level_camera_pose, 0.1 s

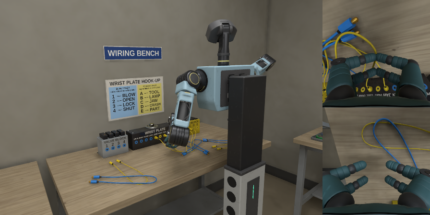R 554 460 1593, 4 100 -7, -83 0 -56, 34, tips 19 -25 110, 19 25 109, -19 26 110, -19 -25 109. L 57 529 1357, -10 95 30, -94 0 -33, 0, tips 19 5 110, 19 -7 110, -19 -5 111, -19 5 111. Base. Camera 574, -1 19 98, 100 3 0
R638615648504600493417500444034t500500500i500500500m500500500r500500500 L514632589490595530406500467000t500500500i500500500m500500500r500500500 B500500500

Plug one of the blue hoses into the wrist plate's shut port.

R638615648504600493417499444034t500499500r500499500 L520630592483595527417500445000t500495496i500507495m500509493r500491493
